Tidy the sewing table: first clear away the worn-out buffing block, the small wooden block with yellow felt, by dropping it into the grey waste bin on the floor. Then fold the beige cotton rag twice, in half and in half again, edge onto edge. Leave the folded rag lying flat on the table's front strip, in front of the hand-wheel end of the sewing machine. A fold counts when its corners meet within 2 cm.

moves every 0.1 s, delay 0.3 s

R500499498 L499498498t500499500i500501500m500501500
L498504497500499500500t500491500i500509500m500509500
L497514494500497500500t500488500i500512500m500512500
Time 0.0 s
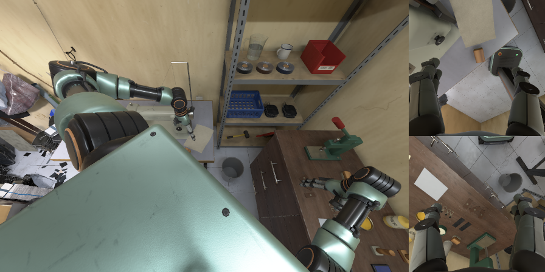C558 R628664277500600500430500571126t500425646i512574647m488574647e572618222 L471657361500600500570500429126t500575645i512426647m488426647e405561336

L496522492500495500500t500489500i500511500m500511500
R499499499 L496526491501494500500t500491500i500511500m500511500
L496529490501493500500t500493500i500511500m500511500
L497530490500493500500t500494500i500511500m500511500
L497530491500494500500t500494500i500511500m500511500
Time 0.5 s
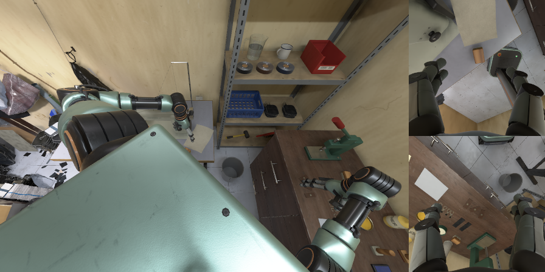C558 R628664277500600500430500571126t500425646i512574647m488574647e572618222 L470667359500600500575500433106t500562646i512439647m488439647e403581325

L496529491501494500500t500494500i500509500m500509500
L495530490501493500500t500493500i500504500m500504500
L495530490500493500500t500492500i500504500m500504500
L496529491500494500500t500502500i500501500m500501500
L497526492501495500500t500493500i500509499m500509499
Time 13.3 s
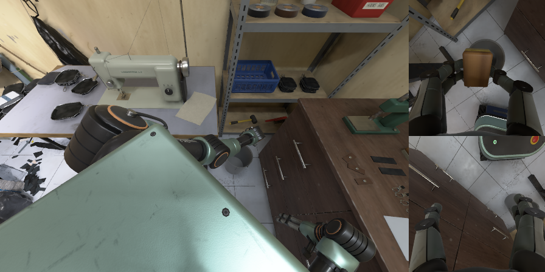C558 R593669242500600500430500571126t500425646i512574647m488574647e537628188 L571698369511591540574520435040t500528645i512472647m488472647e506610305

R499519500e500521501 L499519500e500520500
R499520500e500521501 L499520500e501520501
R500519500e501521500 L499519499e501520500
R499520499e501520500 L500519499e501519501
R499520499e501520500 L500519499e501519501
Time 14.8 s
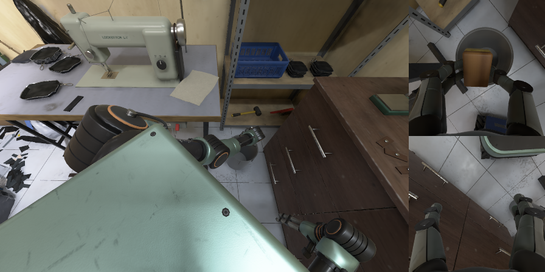C558 R593669242500600500430500571126t500425646i512574647m488574647e538628188 L571698370511591540574520435040t500528645i512472647m488472647e506610305

R499520500e500520500 L499520500e500520501
R500519500e501520500 L499519500e500520501
R500519500e501520500 L500518500e500520500
R499520499e500521500 L500520499e501520500
R499520499e500521500 L499520500e501520500
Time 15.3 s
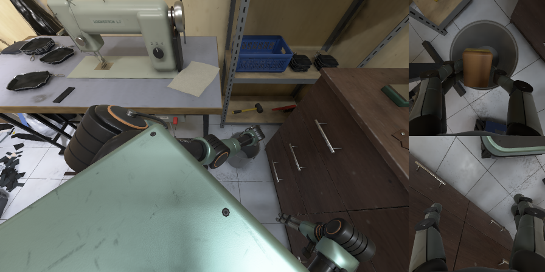C558 R593669242500600500430500571126t500425646i512574647m488574647e538628188 L571698370511591540574520435040t500528645i512472647m488472647e506610305

R500519500e501520500 L499519500e500520500
R500519500e501521501 L499519500e500521500
R500520500e500521500 L500519500e500521500
R499520500e500521500 L500519499e500521500
R499519500e500520500 L500519499e500520500
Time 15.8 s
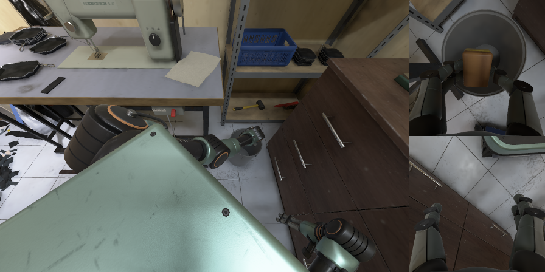C558 R593669242500600500430500571126t500425646i512574647m488574647e538628188 L571698370511591540574520435040t500528645i512472647m488472647e506610305

R500517500e501520500 L499517500e499521499
R500515500e502521501 L499514500e498523497
R500511500e501517501 L499511500e498519497
R499508500e501511500 L500508500e500511499
R499506500e500506500 L500505499e501505500
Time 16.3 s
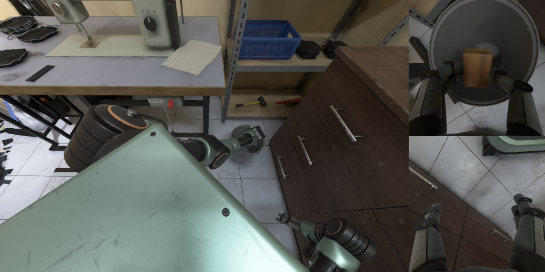C558 R593668242500600500430500571126t500425646i512574647m488574647e538628188 L571697370511591540574520435040t500528645i512472647m488472647e505610304

hold
hold
hold
hold
Lt500483495i500513497m500513497
Lt500494498i500505499m500505499
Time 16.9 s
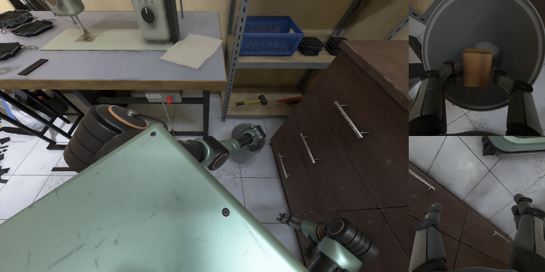C558 R593667242500600500430500571126t500425646i512574647m488574647e538628189 L571696369511591540574520435040t500528645i512472647m488472647e505611304

Lt500501500i500499500m500499500
Lt500502500i500498500m500498500
Lt500503500i500497500m500497500
L499499500t500503500i500496500m500496500
Lt500509500i500492500m500492500
hold
Lt500506500i500495500
Lt500502500
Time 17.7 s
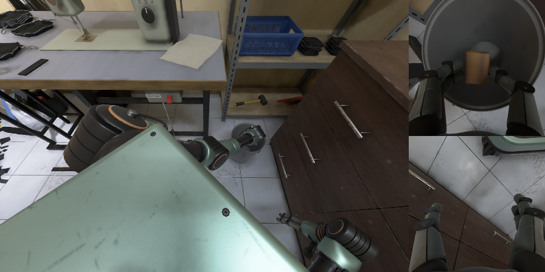C558 R593667242500600500430500571126t500425646i512574647m488574647e538628189 L571696370511591540574520435048t500532646i512468647m488468647e505611304

hold
hold
hold
hold
R500498499 L500498500
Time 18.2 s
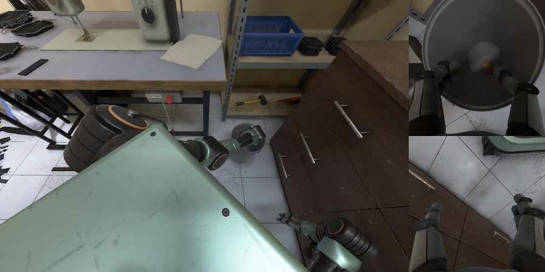C558 R593667243500600500430500571126t500425646i512574647m488574647e538628189 L571696370511591540574520435060t500539646i512462647m488462647e505611304

R500496499e501496499 L500496500e501496501
R500492500e501492500 L500492500e501492501
R500489500e500489500 L499488500e500488500
R499486500e500486500 L499486500e500486500
R499483500e500483500 L499483499e501482501
R500480500e500480500 L500480500e501479500
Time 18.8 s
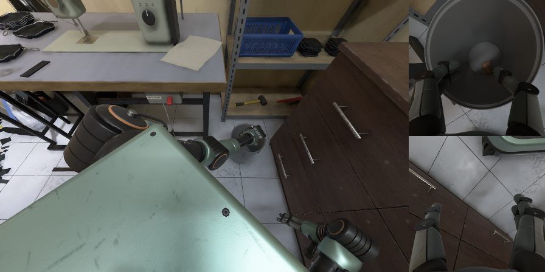C558 R593667242500600500430500571126t500425646i512574647m488574647e538628188 L571696370511591540574520435060t500539646i512462647m488462647e505611304

R500478500e501480500 L500477500e500480499
R499475499e501480501 L499474500e498483497
R499475499e501480501 L499475499e498483497
R500479500e501480500 L500478499e500480500
R500479500e501479500 L500479499e501478500
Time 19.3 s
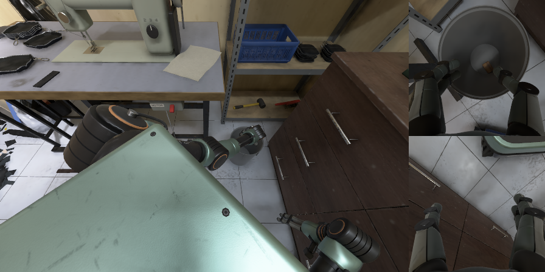C558 R593666242500600500430500571126t500425646i512574647m488574647e538628189 L571695370511591540574520435060t500539646i512462647m488462647e504611303

R499479500e500480500 L500479500e501479501
R499479500e500480500 L500478500e500480500
R500481500e500481500 L499480500e501480501
R500480499e501480500 L499480500e500479501
R499480499e500480500 L499480500e501479501
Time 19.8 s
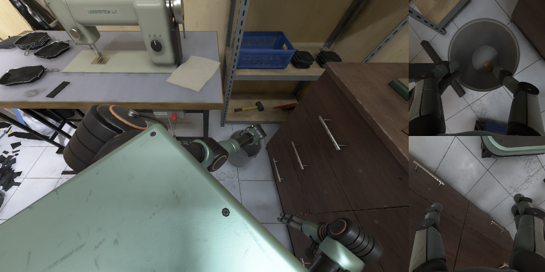C558 R593665242500600500430500571126t500425646i512574647m488574647e538628189 L571694370511591540574520435060t500539646i512462647m488462647e504612303

R499479500e500480500 L500479500e500479500
R500479500e501480500 L500479500e501480500
R500480500e501480500 L500480499e501480500
R499481500e500480500 L499480499e501480500
R499481500e500480500 L499480500e500479501
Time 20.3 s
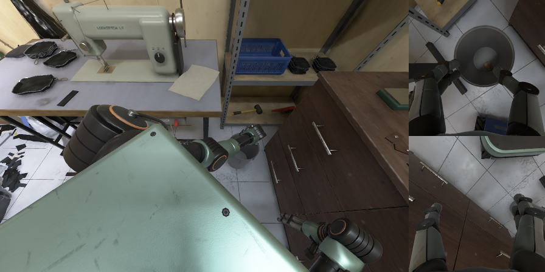C558 R593665242500600500430500571126t500425646i512574647m488574647e538628189 L571695370511591540574520435060t500539646i512462647m488462647e504612303

R499478500e501480500 L499477500e500479500
R500478499e501480500 L499478500e500479500
R500479499e501480500 L499480499e501479500
R499480500e500480500 L500479500e501479501
R499480500e500480501 L500479500e501479501
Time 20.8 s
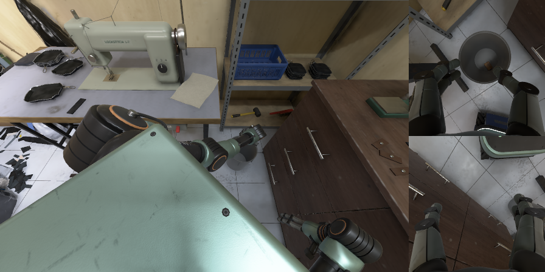C558 R593665242500600500430500571126t500425646i512574647m488574647e538628189 L571695370511591540574520435060t500539646i512462647m488462647e504612303

R499480500e501480500 L499480499e501480500
R500480500e501480500 L499480499e501479501
R500478500e501479500 L500478500e500479500
R499479499e501480500 L500478500e500480500
R499480499e500481500 L499480500e501480500
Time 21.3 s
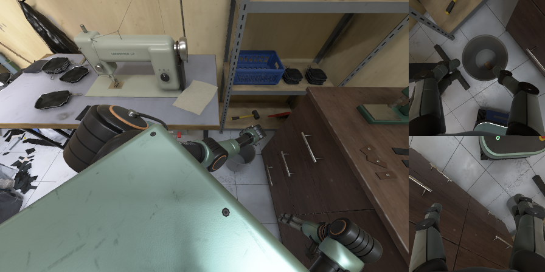C558 R593666242500600500430500571126t500425646i512574647m488574647e538628189 L571695369511591540574520435060t500539646i512462647m488462647e504612303

R499480500e500480500 L499480499e501479501
R500479500e501480501 L499479500e501479501
R500478500e501480500 L499478500e500479500
R499480500e500480500 L499480500e501479501
R499481499e500480500 L499480499e501479501
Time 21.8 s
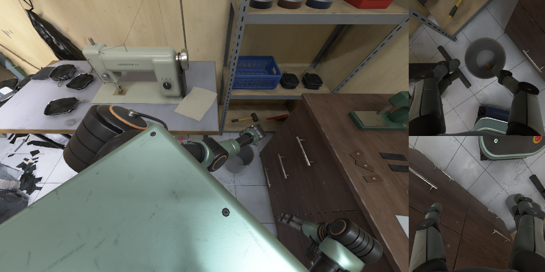C558 R593665242500600500430500571126t500425646i512574647m488574647e538628189 L571695370511591540574520435060t500539646i512462647m488462647e504612303

R499479499e501480500 L500478500e501479500
R499478500e501480500 L500478499e501479500
R500479500e501480501 L499479499e501479500
R500480500e501480500 L499479500e501479501
R499480500e500480500 L499480500e501479501
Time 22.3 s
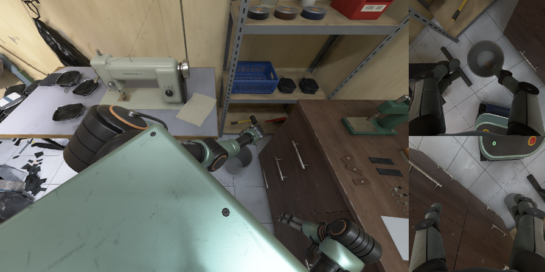C558 R593665242500600500430500571126t500425646i512574647m488574647e538628189 L571695370511591540574520435060t500539646i512462647m488462647e504612303

R499479499e500480500 L499479500e501480501
R499479499e501480500 L499478500e500479500
R499480500e501480500 L499480499e501479501
R499482500e500480500 L499481499e502478502
R499485500e500480499 L500484500e503477504
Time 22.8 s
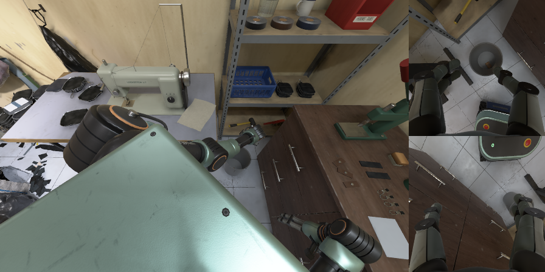C558 R593666242500600500430500571126t500425646i512574647m488574647e538628188 L571695370511591540574520435060t500539646i512462647m488462647e504612303

R499488499e500484499 L500488500e503480504
R500490500e500489500 L499490500e501487502
R500494500e501495501 L498494499e500495500
hold
hold
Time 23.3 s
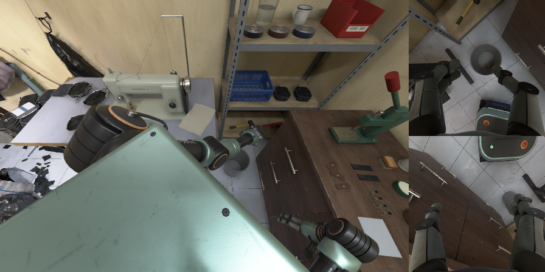C558 R593668242500600500430500571126t500425646i512574647m488574647e538628188 L571697370511591540574520435060t500539646i512462647m488462647e505611304

hold
R499496499 L500496500
R499491499e501493500 L499491500e501492501
R499486500e500485500 L499485499e501484501
R499480500e501480501 L499478499e501479500
R499475499e502479501 L499474499e499480498
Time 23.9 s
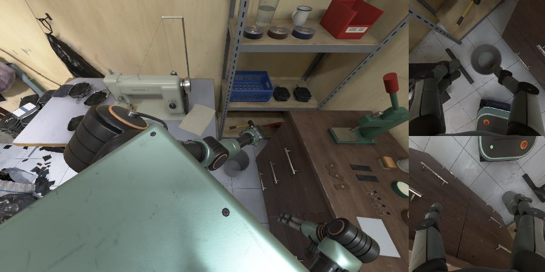C558 R593667242500600500430500571126t500425646i512574647m488574647e538628188 L571696370511591540574520435060t500539646i512462647m488462647e505611303

R499473499e502480501 L499474500e499481498
R499477500e501481501 L499477500e500481500
R500479500e501481501 L499479499e501480500
R500481500e501480500 L499480499e501479501
R499480499e500479500 L500479500e501478501
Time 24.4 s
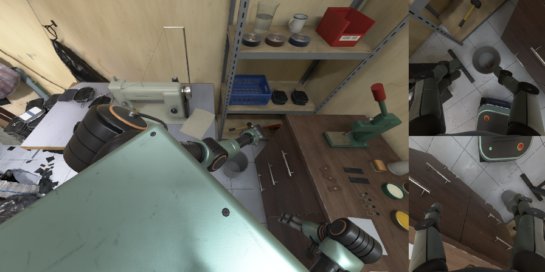C558 R593665242500600500430500571126t500425646i512574647m488574647e538628189 L571695370511591540574520435060t500539646i512462647m488462647e504612303

R498479499e500480500 L499479500e501479501
R499479499e501480501 L499479500e501480501
R499480500e501481501 L499480499e501480501
R499481500e501481501 L499480499e501479501
R499480500e501480501 L499479499e501479501
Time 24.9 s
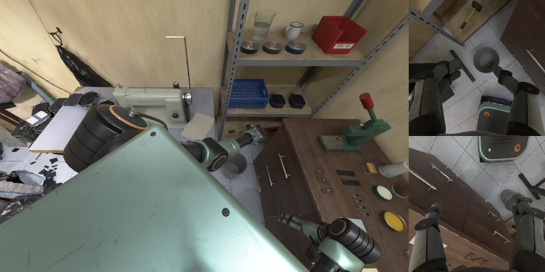C558 R593665242500600500430500571126t500425646i512574647m488574647e538628188 L571695370511591540574520435060t500539646i512462647m488462647e504612303

R499480499e501480500 L499479500e501479501
R499480499e501480500 L499480500e501479501
R499483500e500480500 L499483500e502477503
R499489500e500484500 L499489499e503480504
Le502489503
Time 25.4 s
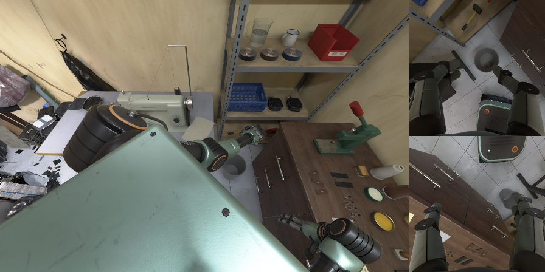C558 R593666242500600500430500571126t500425646i512574647m488574647e538628188 L571695370511591540574520435060t500539646i512462647m488462647e504612303

hold
hold
hold
L487493500498505502500t500501500i500498500m500498500
L473487501496511505500t500510500i500490500m500490500
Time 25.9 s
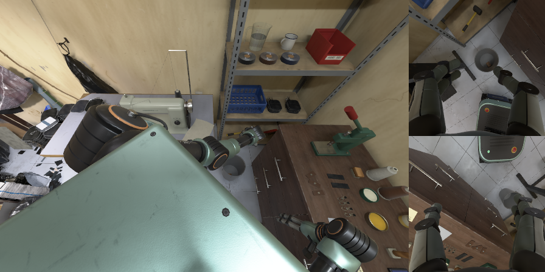C558 R593668242500600500430500571126t500425646i512574647m488574647e537628188 L571697370511591540574520435060t500539646i512462647m488462647e505611304

L462483502494516507500
L457480502492519507500
L456481502492520508500
L455482503492520508500
L454484504492519508500
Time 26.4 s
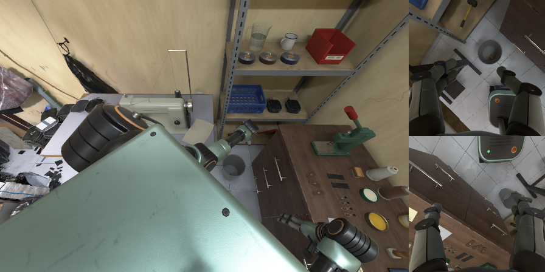C557 R593667242500600500430500571126t500425646i512574647m488574647e538628188 L556690370511595530556519419078t500548646i512454647m488453647e491620300

L453486504492519508500
L452490505493520507500
L451494505495521505500
L450498506496521504500
L452501507497521503500
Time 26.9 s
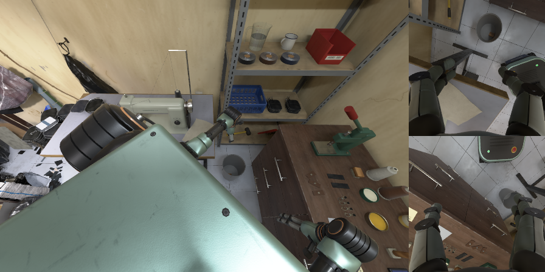C558 R593667242500600500430500571126t500425646i512574647m488574647e538628188 L531683372505599513519512403080t500549646i512453647m488452647e473623306

R500499499 L452502507497520503500
L452503507497519503500
L454503507497519502500
L456503506497518502500
L465501504498514502500
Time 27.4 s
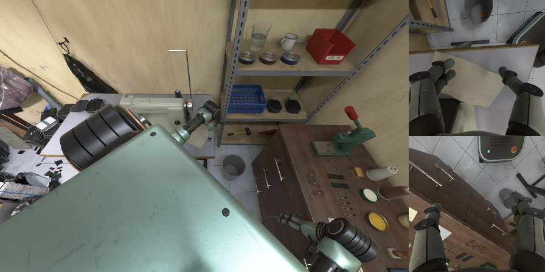C558 R593667242500600500430500571126t500425646i512574647m488574647e538628188 L504683375502600506479506402080t500549646i512453647m488452647e450621312

L476501503498509501500
L489500501499505500500
L497499500
hold
hold
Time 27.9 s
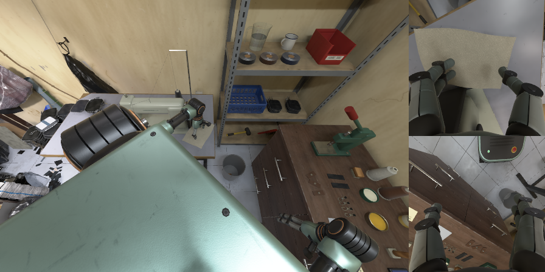C558 R593667242500600500430500571126t500425646i512574647m488574647e539628188 L488685378501600501457502410080t500549646i512453647m488452647e437616316

hold
hold
L500498498
hold
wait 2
L501508500
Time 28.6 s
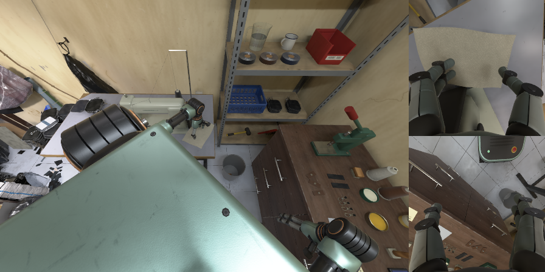C558 R593667242500600500430500571126t500425646i512574647m488574647e538628188 L488685377501600501457502410080t500549646i512453647m488452647e437616316

L503517501
L503519502
L502518502500501501500
L501514500
L500510499
L499505499
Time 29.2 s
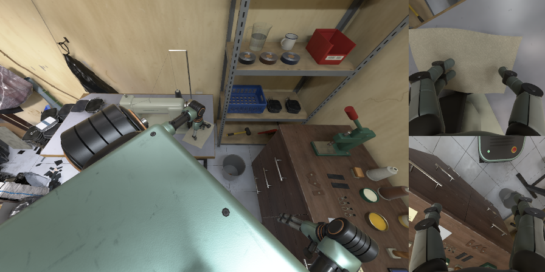C558 R593667242500600500430500571126t500425646i512574647m488574647e538628188 L489692378501600501457501410080t500549646i512453647m488452647e443618315

hold
Li500499500
hold
L499501497
L497501486500505500500
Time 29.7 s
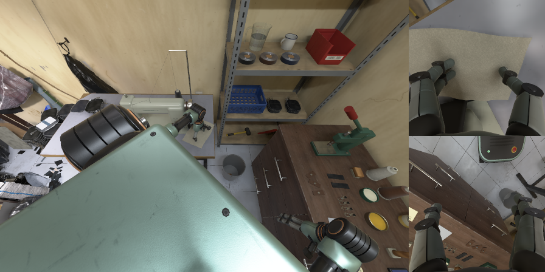C557 R593667243500600500430500571126t500425646i512574647m488574647e538628189 L490695379500600501456501410080t500549646i512452647m488452647e444618316

L495501474500511500500
L492500469500515499500
L490500471500518499500
L488500475500521500500
L488500480500522500500
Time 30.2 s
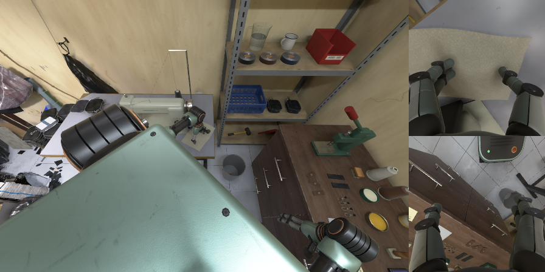C558 R593667242500600500430500571126t500425646i512574647m488574647e538628188 L488695371501600501444501417080t500549645i512452647m488452647e438619310

L488500485500522500500
L487500488500522500500
L485500490500522500500t500501500
L484500491500523499500
L481500492500523499500
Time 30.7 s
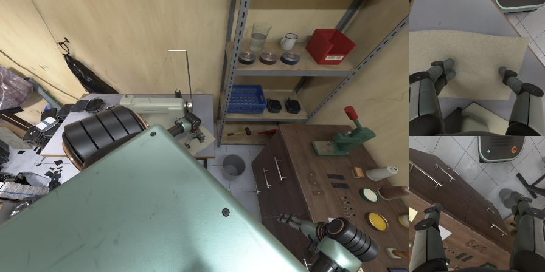C558 R593667243500600500430500571126t500425646i512574647m488574647e538628189 L482695361501600501416501446080t500549646i512452647m488452647e428618305

L476500493500522500500
L473500494500520500500
L470500495500518500500
L468500496500514499500
L467500497500511499500
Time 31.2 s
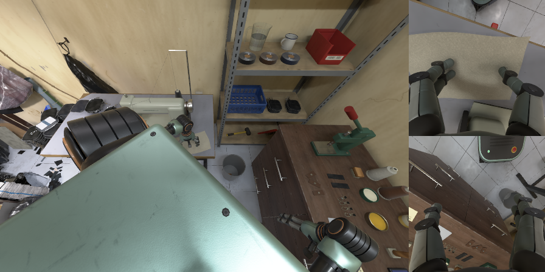C557 R593667243500600500430500571126t500425646i512574647m488574647e538628189 L471695357501600500401501485081t500549645i512452647m488452647e416611305

L468499498500506500500
L472498499
L483492499
L495486499
L500489498
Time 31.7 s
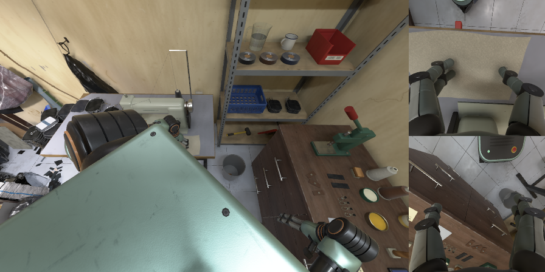C558 R593667243500600500430500571126t500425646i512574647m488574647e539628188 L454695356501600500400501501081t500549645i512452647m488452647e404597309

hold
hold
hold
L503494501t500492500i500508500m500508500
L507488503t500488500i500512500m500512500
L509486504i500512500m500512500
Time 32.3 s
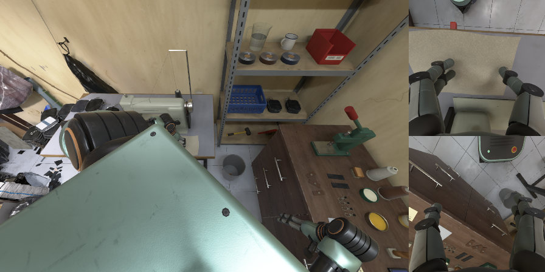C558 R593667243500600500430500571126t500425646i512574647m488574647e539628188 L453692356502600500400502501081t500549646i512452647m488452647e401591312

L509487504500500501500t500492500i500512500m500512500
L508488503t500489500i500512500m500512500
L507489502t500489500i500512500m500512500
L504493501t500488500i500512500m500512500
Lt500488500i500511500m500511500
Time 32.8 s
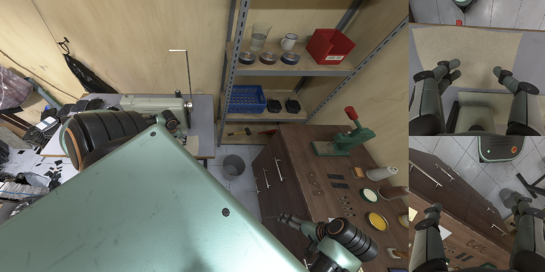C558 R593667242500600500430500571126t500425646i512574647m488574647e539628188 L457686358501600500400501501055t500537646i512465647m488466647e402589315

Lt500495499i500504499m500504499
Lt500497500i500503500m500503500
L501500498t500496499i500503499m500503499
L504507500t500497500i500503500m500502500
L508515501t500495499i500504499m500504499
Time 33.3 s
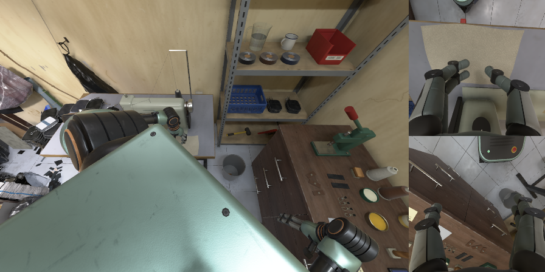C558 R593667242500600500430500571126t500425646i512574647m488574647e539628188 L458684359501600500400501501026t500522645i512480646m488480646e402589316

L510518501501499500500t500488496i500509497m500509497
L509518501t500497499i500502499m500502499
L505515500t500503501i500498501m500498501
L502511499
L500505499500500500500
